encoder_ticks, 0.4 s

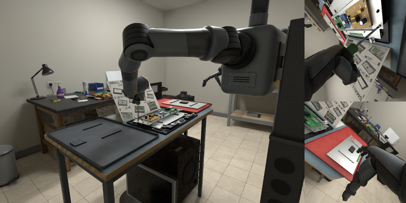R joints 79 120 -102 114 109 -29 -13, 469 -515 183, 0 0 -100, 98 21 0, 96, tips 17 -26 116, 31 121 114, 6 122 115, -20 122 111. L joints 68 77 -96 99 -60 -9 51, 657 193 170, 96 10 -24, 1 92 40, 0, tips 23 -36 94, 25 -43 67, 6 -38 65, -13 -37 59. Torso joints 725. Base. Camera -164 804 370, 70 -68 -22, -70 -72 -1
2948,3414,888,3349,3294,1716,1904,96,17,-26,116,31,121,114,6,122,115,-20,122,111,2822,2922,959,3180,1360,1951,2625,0,23,-36,94,25,-43,67,6,-38,65,-13,-37,59,725,0,0,2048

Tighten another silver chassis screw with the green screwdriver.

2948,3412,887,3348,3295,1716,1903,96,16,-30,114,30,121,114,6,122,115,-20,122,111,2482,2855,1399,3137,1274,2162,2504,0,23,-36,94,25,-45,64,6,-39,59,-13,-37,59,725,0,0,2048
